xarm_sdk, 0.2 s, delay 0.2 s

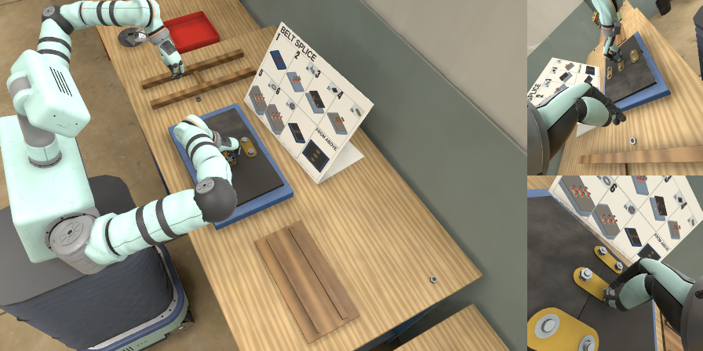R 518 -34 909, -1 1 -100, 99 -11 -1, 5, tips 12 27 104, 13 51 106, 6 37 53. L 470 271 1002, -1 1 -100, -42 91 1, 0, tips 11 -49 99, 17 -33 102, 4 -36 102. Base. Camera 290 -717 1887, 25 50 -83, 90 -44 0
right.set_servo_cartesian([517.6, -34.2, 908.8, -179.5, -0.5, 83.6])
right.set_gripper_position(52)
right.move_thumb(12.3, 26.5, 104.0)
right.move_index(12.9, 50.8, 105.8)
right.move_middle(5.6, 37.3, 53.1)
left.set_servo_cartesian([470.0, 271.0, 1002.2, 179.3, -0.5, -155.1])
left.set_gripper_position(0)
left.move_thumb(11.4, -49.0, 98.8)
left.move_index(16.6, -32.6, 101.5)
left.move_middle(3.6, -36.5, 102.4)
base.move(0.0, 0.0, 0.0)

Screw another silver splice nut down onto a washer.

right.set_servo_cartesian([517.3, -34.7, 909.9, -180.1, 0.2, 46.7])
right.set_gripper_position(0)
right.move_thumb(13.7, 36.7, 101.4)
right.move_index(14.8, 37.8, 101.6)
right.move_middle(5.5, 37.2, 53.7)
left.set_servo_cartesian([470.6, 271.2, 1003.6, 179.4, -0.4, -155.1])
left.move_thumb(14.4, -49.3, 98.3)
left.move_index(16.4, -31.0, 100.7)
left.move_middle(3.7, -36.9, 102.0)
base.move(0.1, 0.1, 0.0)
